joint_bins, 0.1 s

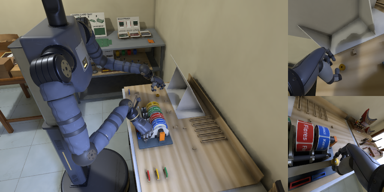R joints 12 25 -59 110 -14 -94 89, 398 -118 79, 0 0 -100, 86 -50 0, 11, tips 10 28 124, 19 63 126, 6 45 69, -10 42 61, -21 40 56. L joints 6 31 -20 95 5 -62 46, 515 314 68, 0 0 -100, -94 -34 0, 16, tips 17 -25 106, 17 -68 107, 6 -44 74, -10 -41 66, -21 -39 59. Torso joints 848. Base. Camera 358 -786 891, 4 78 -62, 100 -5 -1

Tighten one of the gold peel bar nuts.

128 128 128 128 128 128 128 0 128 128 128 128 128 128 128 128 128 128 128 128 128 128 128 128 128 128 128 128 128 128 42 128 128 128 128 128 128 128 128 128 128 128 128 128 128 128 128 128 128 128
